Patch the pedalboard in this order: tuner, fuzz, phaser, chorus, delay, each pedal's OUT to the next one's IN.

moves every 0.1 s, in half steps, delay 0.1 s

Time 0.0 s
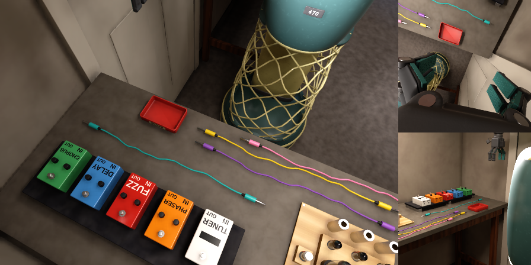C563 R455590381500600500407500538112e541479447

hold
R506508492500498500500
R515520478500494500500
R525536461500488500500
R534548448500484500496
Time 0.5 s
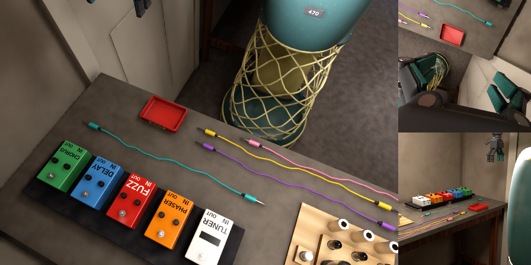C563 R457593378500600500406500535112e540479446

R539556443500482500500
R541558442500482500500
R543556443500482500500
R546554442498482499497
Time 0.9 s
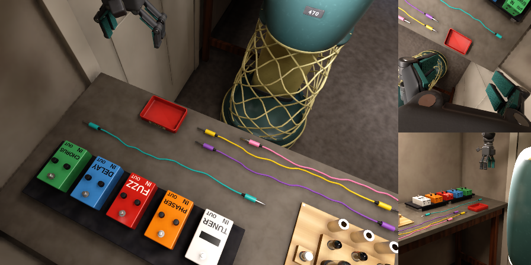C563 R466605366500600500402500522108e538482437

R545552444498482499500
R546552447498480499500
R546554447497482501500e499520455
R545554444497482501497
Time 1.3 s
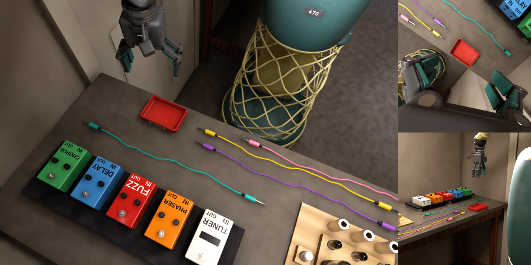C563 R476617354500600500400500508105e536486428

R545556444500482500500
R544556446500482500500
R542558445498482499500
R542558445498482499500
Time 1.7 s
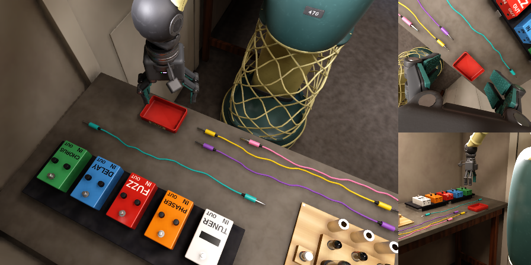C563 R485630341500600501400500494102e536492417

R536550453498484499500
R525534466498488499503
R513516482498494499503
R505504494498498499496
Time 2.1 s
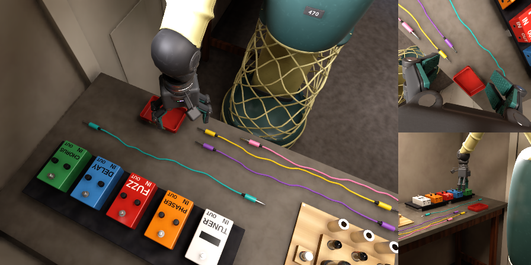C563 R492639332500600500401501484105e534498408

hold
hold
hold
hold
R512500488499492502496
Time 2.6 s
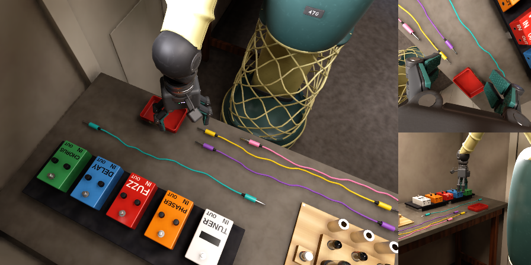C563 R492640332501600500401501483100e533498407

R526502473499484502488
R543508457502476501500
R555514447500470500493e515520469
R557516446500470500500
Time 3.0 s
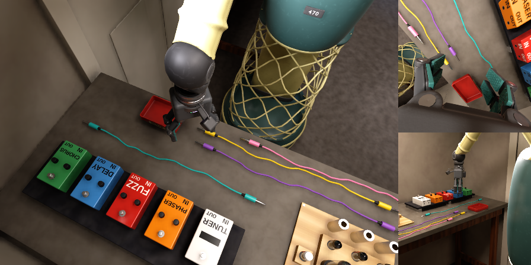C563 R499641325500600500405500469084e535500405

R558514448500468500493
R557518452500468500500
R553524455498468499493
R551526454498468499500
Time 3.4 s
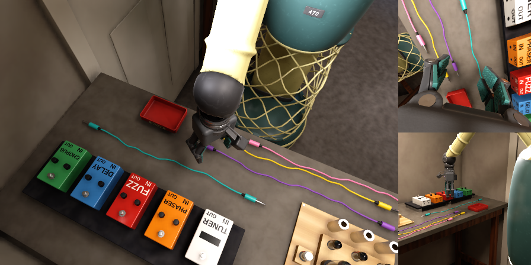C563 R511645314500600500415500448068e538504398

R551528458500468500493
R552528456500468500500
R550530456498468499493
R547530454498470499500
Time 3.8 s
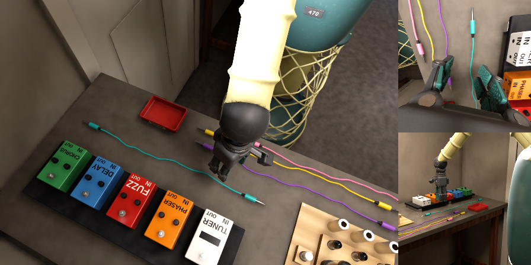C563 R523651304500600500430500428052e539510391

R546534456498470499493
R547540458500468500500
R545544462500468500497e507540463
R534536472498476499500
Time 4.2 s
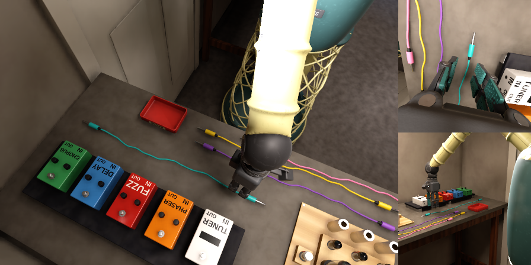C563 R533659294500600501449500414037e539518383

R524526483498484499500
R511510492498492499500
hold
hold
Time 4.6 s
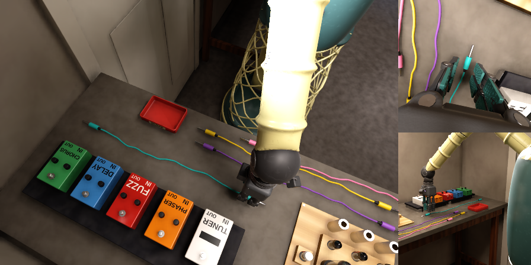C563 R537664291500600500459500409036e540524378

R500498500500500500500
hold
R500502500
R500504500
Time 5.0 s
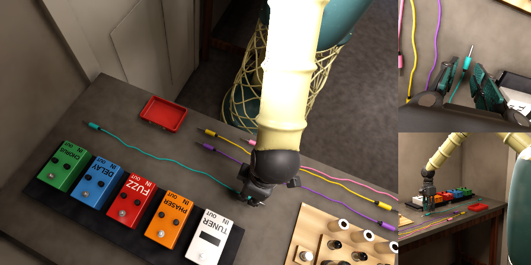C563 R537664291500600500459500409036e539524378

R498508499500500500497
R496510498
R496510498
R496510498500502500500
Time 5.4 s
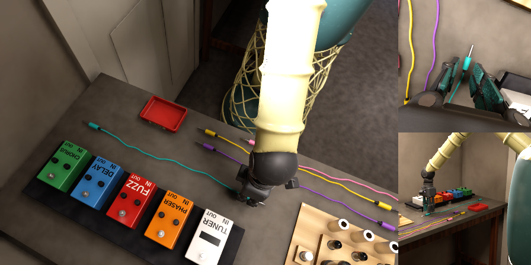C563 R536666290500600500459500409033e539525378

R498510499
R498510499
R498508499
R500508500500500500503
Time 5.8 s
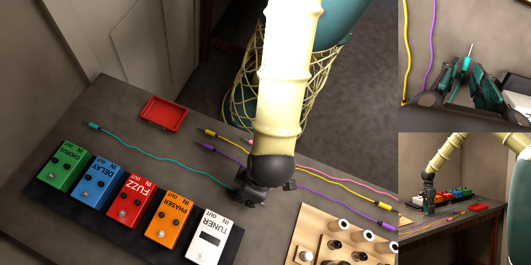C563 R536668290500600500458500409033e539526376

R500508500500500500503
R500510500500500500497
R500510500
R498508499
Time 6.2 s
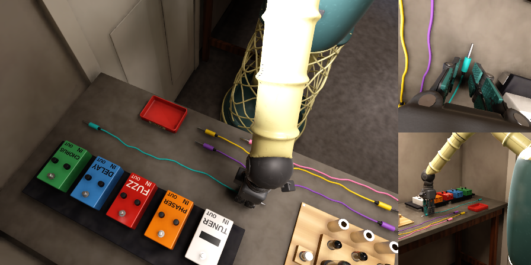C563 R536670290501600500458500409031e538528376

R498504499
R500502500
hold
hold
R501502503500500500494
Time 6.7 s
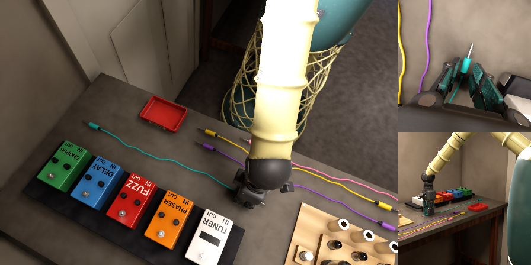C563 R536671290500600500458500409030e538528375

R503506504500500500470
hold
hold
hold
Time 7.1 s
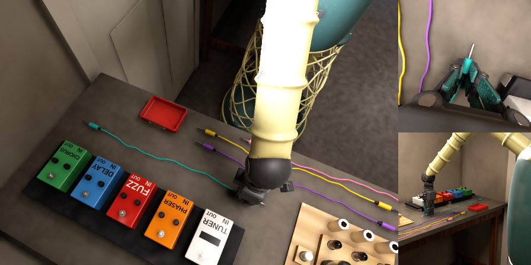C563 R536671290500600500458500409014e538528375

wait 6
R499490502500504500500
R496478503500512500500
R491472505500520500500
R488472506500528500500
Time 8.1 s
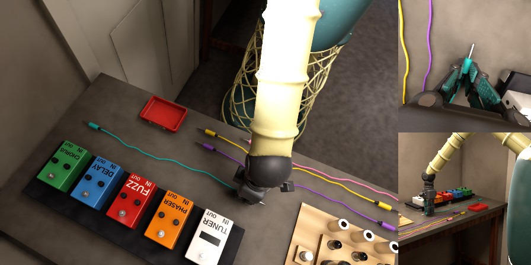C563 R535669291500600500453500412014e539527376

R488478506500532500500
R488484503502532501500
R488486503502532501500
R489488504500532500500e523492502
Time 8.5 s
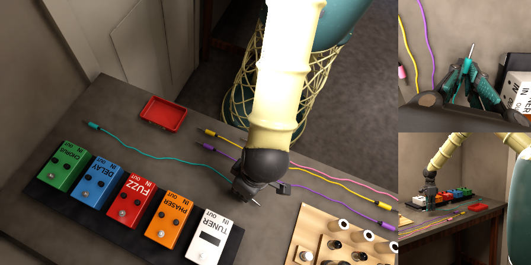C563 R532664292500600500433500426014e542524378

R488490506500530500500
R488490506500532500500
R487492505500532500500
R487494505500532500500
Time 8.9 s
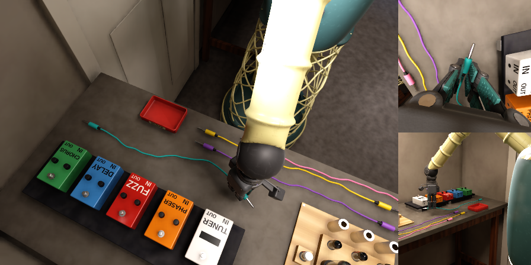C563 R530662293501600500417501444014e546522379

R489494504499532502500e505496503
R489494504499532502500e493496505
R488496503500532500500
R486500502500532500500
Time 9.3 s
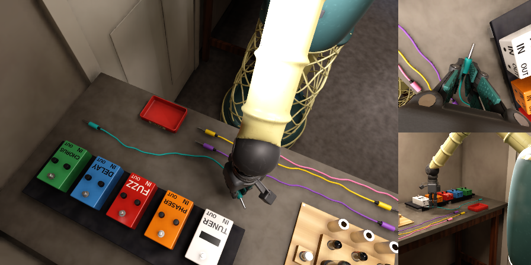C563 R527661294500600499406500466014e546521379

R488500501500530500500
R493498501500530500500e501500498
R488498501500532500500e488500501
R487500500500532500500
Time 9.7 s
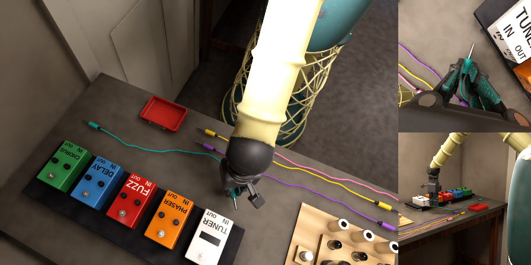C563 R525661294500600499401500489014e548522379

R487500498500532500500
R492498498500532500500e497502496
R490498497500532500500e485502499
R486500498500532500500
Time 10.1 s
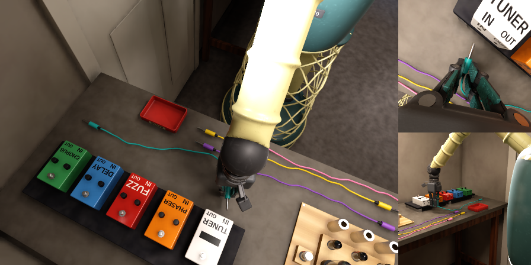C563 R522661293500600500401500514014e547522379

R488502497500532500500
R491500496500530500500e497504496
R493500497500524500500e485502499
R492500498500518500500e487500500
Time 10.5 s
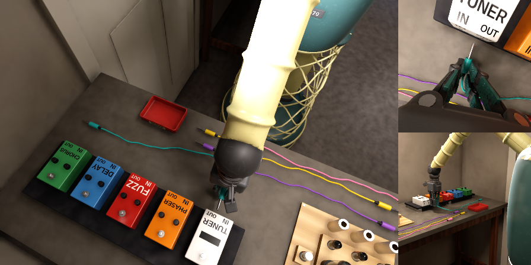C563 R520661293500600500406500534014e546523378

hold
hold
hold
hold
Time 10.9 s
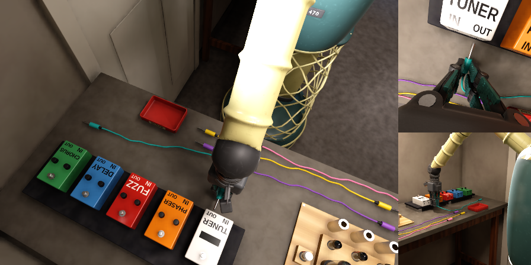C563 R519661292500600500409500541014e545523378

hold
R496498494
R496496489
R497496492
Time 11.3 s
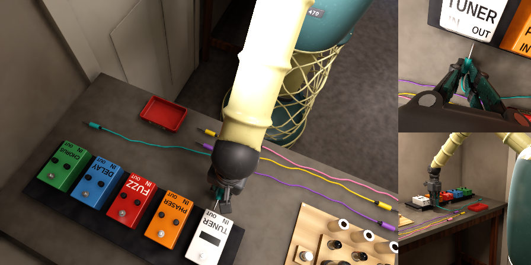C563 R519661291500600500409500541014e545523378

hold
hold
hold
hold
hold
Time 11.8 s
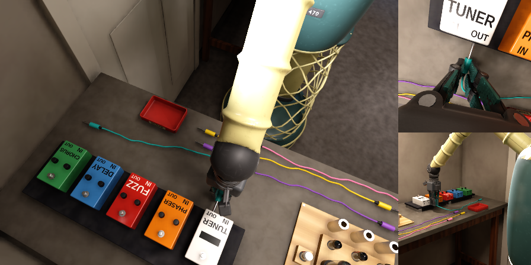C563 R518660291500600500409500541014e544524377

hold
R500500500
R499500497
R498498495
R497498492
R497500492
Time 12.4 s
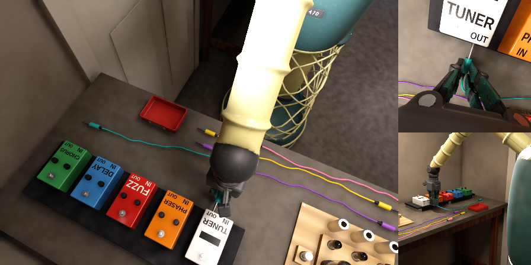C563 R518660290500600500409500541014e544524377

R497500492
R495502491
R496502494
R496502494
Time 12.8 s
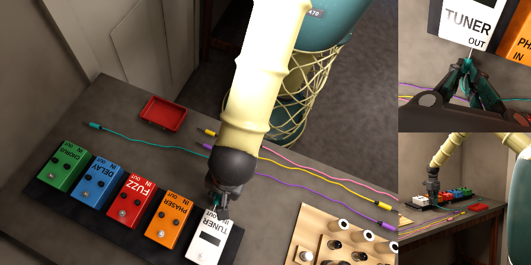C563 R517660289500600499409500541014e544525377

R495502493
R495502491
R494502490500502500500
R494502488
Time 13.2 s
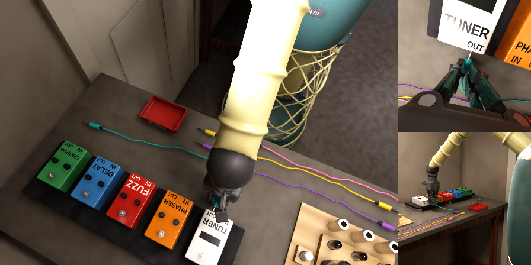C563 R516660287500600500409500541014e543526376

R494502488
R494502490
R500500500
R499502502
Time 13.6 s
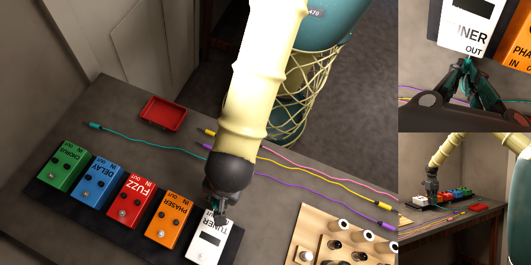C563 R516660286500600500409500542014e543527375

hold
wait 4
R498502499
R499502497
R498502495
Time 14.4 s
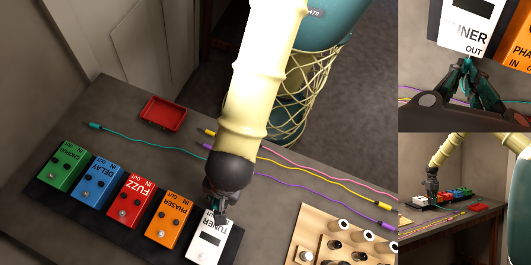C563 R516660286500600499409500542014e543527375

R497502492
hold
R496502489
R494502488
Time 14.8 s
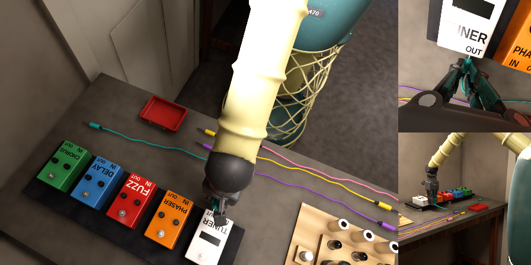C563 R516660286500600500409500542014e543527375

R494502488
R495502491
R497502492
R496502489
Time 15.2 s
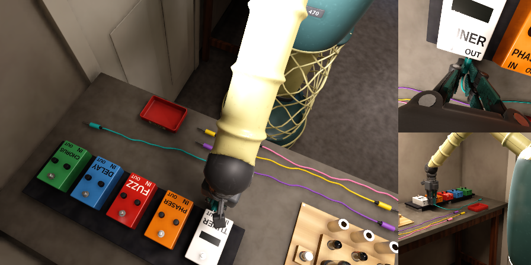C563 R516660285500600500409500542014e542528375

R496504489
R495504491
R497502492
R497502492
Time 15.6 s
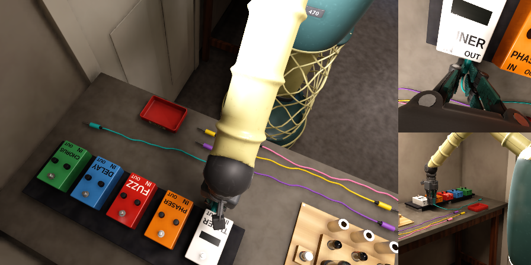C563 R515660284500600500409500542014e542528374

R495504493
R495502493
hold
hold
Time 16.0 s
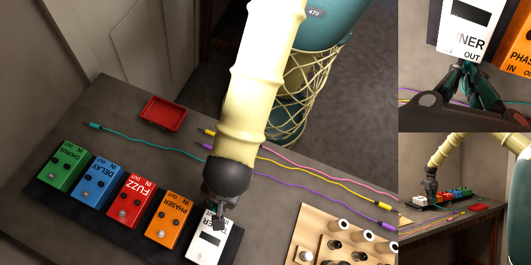C563 R515660284500600500409500542014e542529374

R496502494
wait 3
R499502497
R498500499500500500519
R499500502
hold
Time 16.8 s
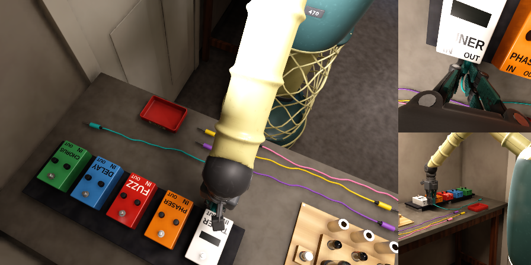C563 R515660284500600500409500542014e542529374

hold
hold
hold
R500498500
R500490500
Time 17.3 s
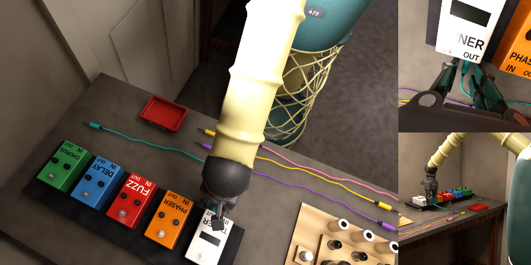C563 R515660284500600500409500542033e542528374

R502482501500500500505
R505470507
R507466512
R505478509500500500496
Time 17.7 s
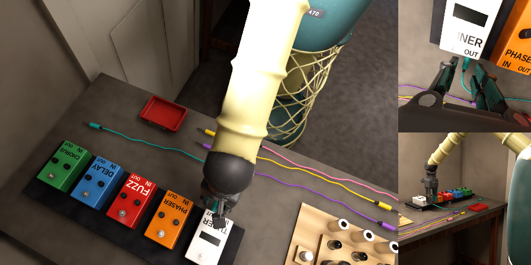C563 R515656285500600500409500542038e542526376

hold
R501500498
hold
hold
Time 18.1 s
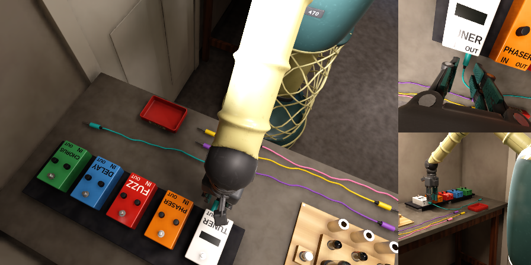C563 R516654285500600500409500542034e543524377

hold
hold
R491494518500504500504
R481486540500510500500
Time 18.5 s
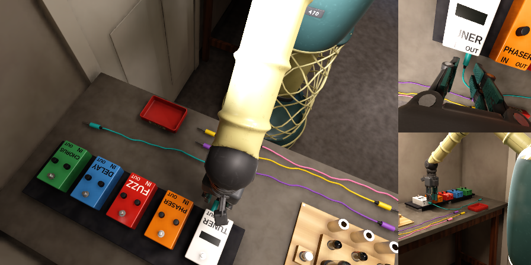C563 R516654285500600500409500542034e543524377

R465484554500518500500
R449488560500526500500
R435492555500530500500
R431494547500532500500
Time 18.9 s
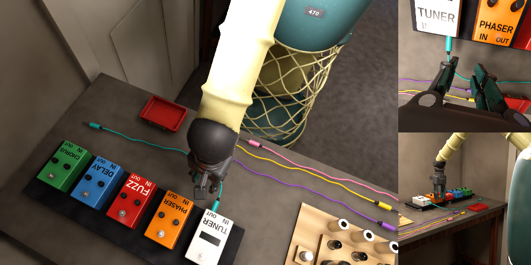C563 R506651298500600499417501556038e541518383

R429494546502532501500
R429496546502532501503
R430498544500534500500
R430500544500534500500
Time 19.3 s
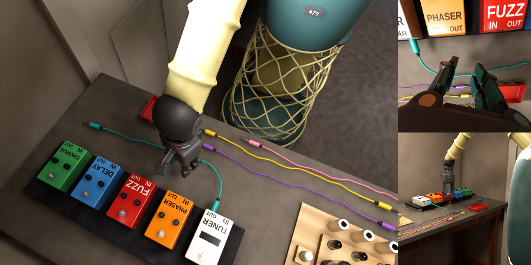C563 R491650307500600499433501574041e536515387

R428502543502532501495
R427500540502532501500
R428498539500532500500
R427498536499532502500
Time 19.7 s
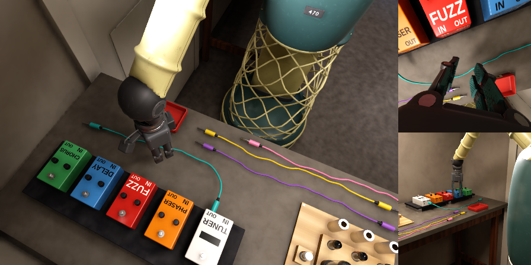C563 R475650316500600500454500589036e530514389

R425500535501534503500
R428502534502534501500
R429504537500532500500e476510499
R426504542500532500500
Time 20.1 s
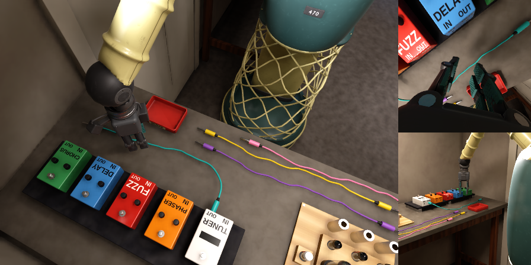C563 R459650324500600500478500598036e524515390

R425504541500532500500
R421506539502532501500
R422510538501530503500
R422514538499532502500
